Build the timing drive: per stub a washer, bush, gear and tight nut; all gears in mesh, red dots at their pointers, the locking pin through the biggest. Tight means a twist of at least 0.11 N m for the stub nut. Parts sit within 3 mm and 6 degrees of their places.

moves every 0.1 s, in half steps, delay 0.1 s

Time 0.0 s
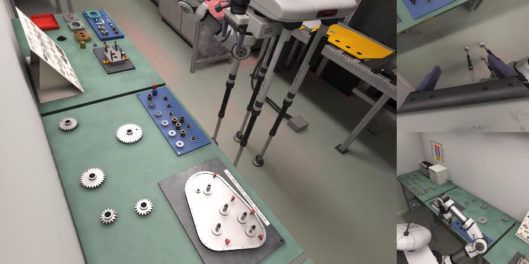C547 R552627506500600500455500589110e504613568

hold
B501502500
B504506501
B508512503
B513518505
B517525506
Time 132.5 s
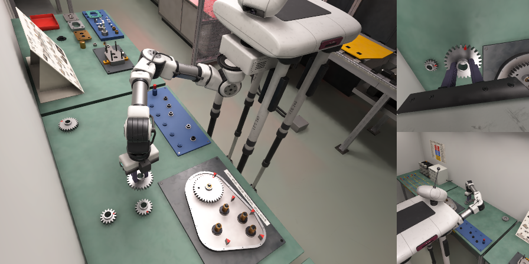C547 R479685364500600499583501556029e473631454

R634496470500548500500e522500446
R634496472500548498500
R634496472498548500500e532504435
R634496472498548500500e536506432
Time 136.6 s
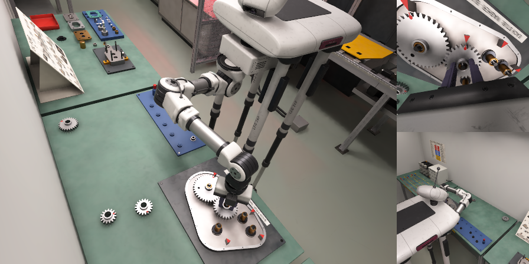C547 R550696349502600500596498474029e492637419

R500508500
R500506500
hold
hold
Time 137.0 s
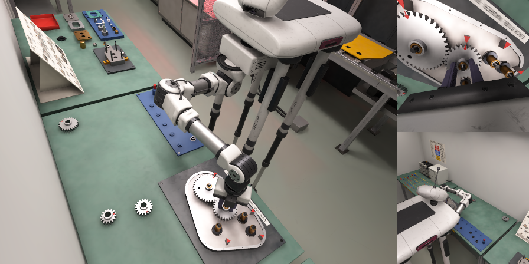C547 R550698349502600500596499474029e492638419

R500502500498500500510
R500500500498500500507
hold
hold
hold
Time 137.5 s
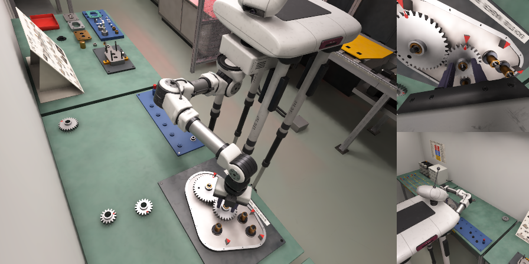C547 R550698349502600499596498474036e492638419

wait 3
R500488500
R500472500
R500452500
R496446504500498500500
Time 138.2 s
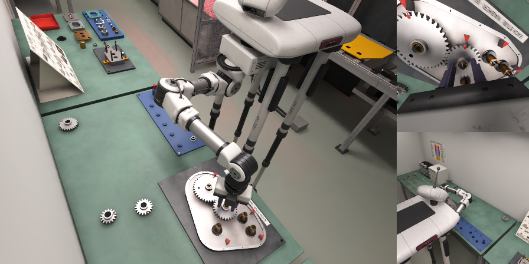C547 R550695349502600499596498474036e492635420

R474460515502492500500
R448482528502484500500
R416498546502474500500
R394500560500464500500
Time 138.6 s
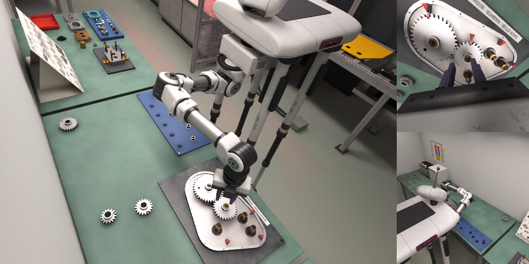C547 R545688352501600500598499479036e490633424

R379500566500460500500
R377500570502460500500
R377502570502460500500
R377502570502460500500e452526601
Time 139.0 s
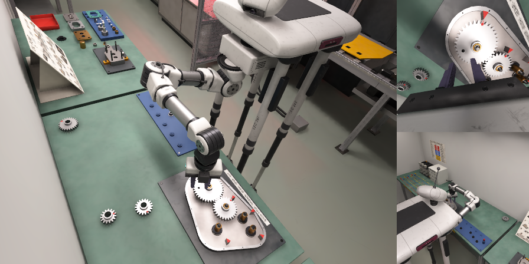C547 R520688366501600500600499508036e474636447

R375500570502460500500e460526600
R375500570502460500505e469524595
R375500570502460500500e475522596
R377500570502458500500
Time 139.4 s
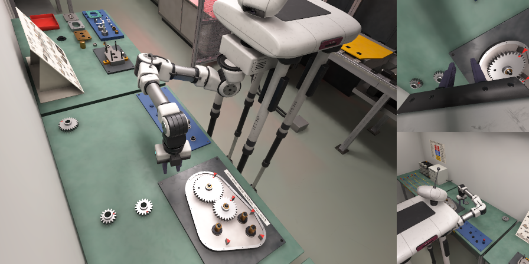C547 R495688380501600500594499535036e466641468

R377500568500458500500
R377500570500460500500
R375502570502460500500e501496575
R375500570502460500500e506486567
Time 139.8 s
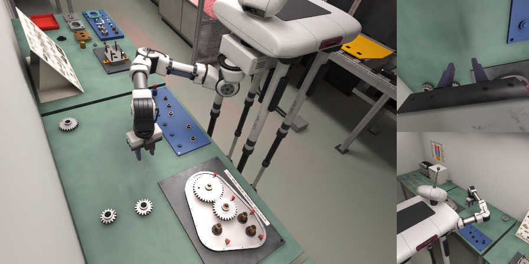C547 R470688394501600500580499560041e465644484

R375500570500460500500
R377500570500458500500
R377500570500458500500
R377500570502458502500
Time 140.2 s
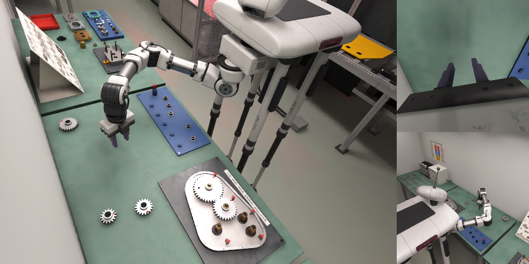C547 R445688407501600500560499580041e466645494

R377500570500460502500
R377500568500460500500
R377500568500460500500
R377500568502458500500
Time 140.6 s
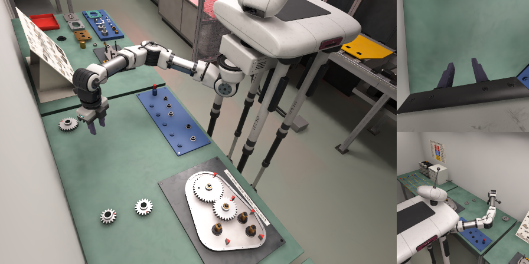C547 R423688419501600500539500592041e466646497

R381500567502460502500
R388502561500462502500
R405514551500468502500
R425528539500474500500
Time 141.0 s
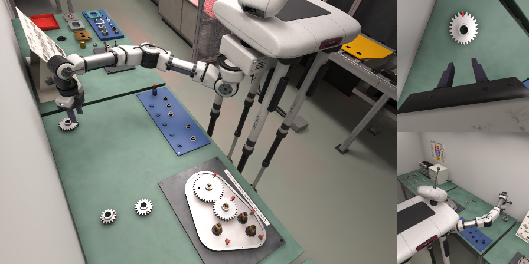C547 R397689434501600500509500600041e465647489

R453540525502484502500
R472542513502490502500
R488532503
R496520500
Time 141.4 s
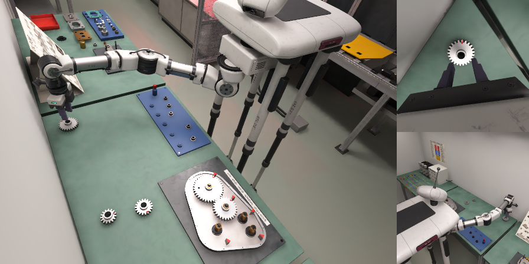C547 R388695439501600500499500600041e464650486

hold
hold
hold
hold
hold
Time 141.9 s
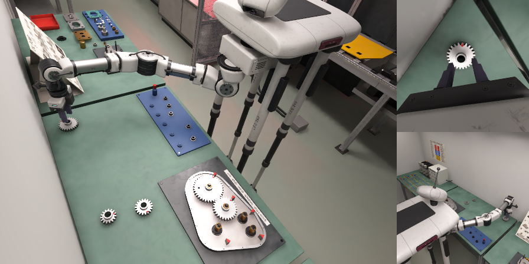C547 R388698439500600500499500600041e464651485

R496506496498500500500
R495514493
R495530493
R496540496
R498536500
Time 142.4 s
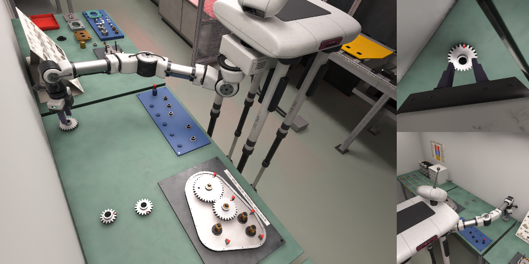C547 R387700438500600499499501600041e464652484

R500522500
R500508500
hold
hold
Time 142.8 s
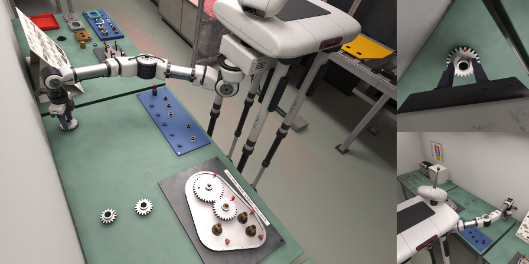C547 R387706438500600500499500600041e463655485

R500500500498500500460
hold
hold
hold
